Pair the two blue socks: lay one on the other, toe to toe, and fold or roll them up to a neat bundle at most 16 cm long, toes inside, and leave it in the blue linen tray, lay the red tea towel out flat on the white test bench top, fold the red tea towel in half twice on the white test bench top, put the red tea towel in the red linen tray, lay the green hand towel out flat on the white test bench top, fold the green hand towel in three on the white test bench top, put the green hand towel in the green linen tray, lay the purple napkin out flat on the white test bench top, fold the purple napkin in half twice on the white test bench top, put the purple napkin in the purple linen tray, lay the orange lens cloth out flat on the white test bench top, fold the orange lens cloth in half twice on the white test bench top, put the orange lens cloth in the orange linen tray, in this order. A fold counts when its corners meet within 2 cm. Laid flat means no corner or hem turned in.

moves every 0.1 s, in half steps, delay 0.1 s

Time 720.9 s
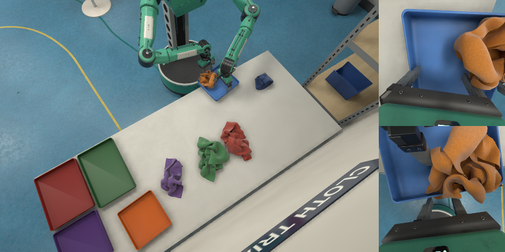C569 R528806471516597480423500436047e432737452 L551802444500600500446500584108e588732528

hold
hold
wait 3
R502502502
hold
hold
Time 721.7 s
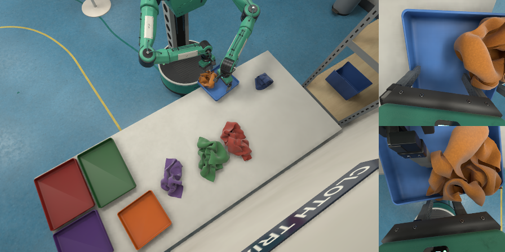C569 R528806471515597482423500436047e433737452 L551802444500600499446500584108e589732528

hold
R500498500
hold
R502498500
hold
R502500500
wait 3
R502498500
hold
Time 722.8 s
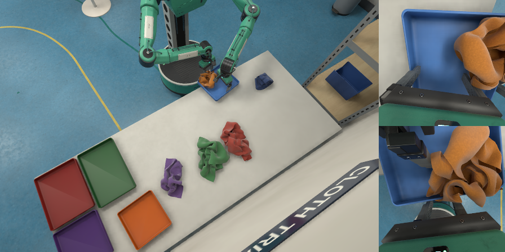C569 R528806470515597482423500436047e433736452 L551802444500600499446500584108e589732528

R502498500
R502500500
hold
R502500500
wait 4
R502500498
hold
hold
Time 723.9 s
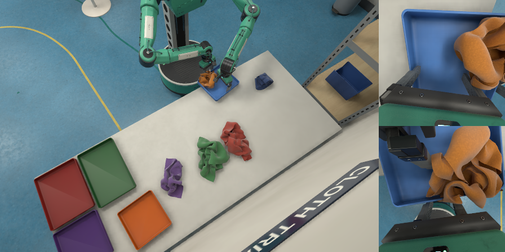C569 R528806470515597482423500436047e433736452 L551802444500600499446500584108e589732528

R504500500498502500495
R506500502498502500487
R506500504
R506500504500500500490
R506498504500500500490
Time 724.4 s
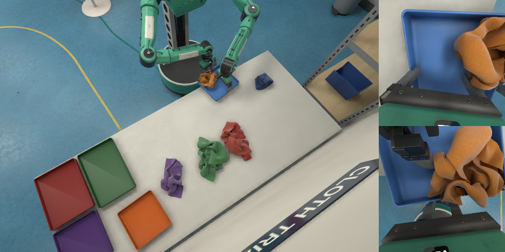C569 R529806470515597481423500436024e434737452 L551802444500600499446500584108e589732528

R506498502500500500493
R504498500
R500498498500500500493
R502498500
R502500500500502500497
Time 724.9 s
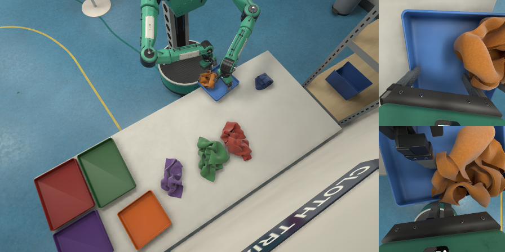C569 R529806471515597482423500436009e435737452 L551802444500600499446501584108e589732528

hold
R500500498498500500495
hold
R502498500500500500500
hold
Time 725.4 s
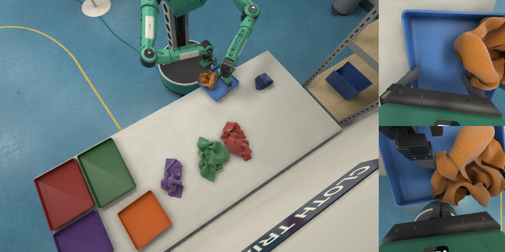C569 R529806471515597481423500436002e435737452 L551802444500600499446501584108e589732528

R500498500
hold
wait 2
L504520502
R500500502 L504522502492500494500
R498500504
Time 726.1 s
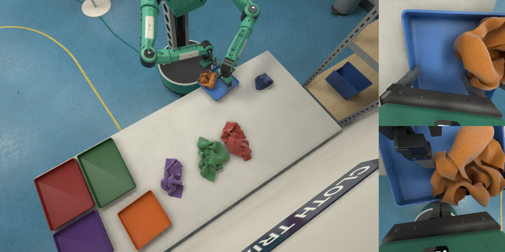C569 R529806471515597481423500436002e435737452 L551802444500600499446501584108e589732528

R496500506 L504526502490502492500
R496500508
R496500508 L504528502490500492500
R496498506 L504530502
L504530502490500494500
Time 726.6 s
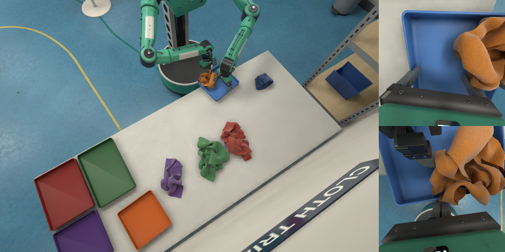C569 R529806471515597481423500436002e434737452 L551802443501600498447502585108e589731528

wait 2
R496498506
R496498508
R494500510
R494498510
R494498510
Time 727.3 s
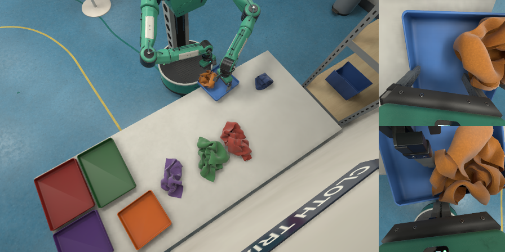C569 R529806471515597481423500436002e434737452 L551802444500600498447502585108e589732528

hold
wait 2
R494498510
hold
R492498512
R492498512
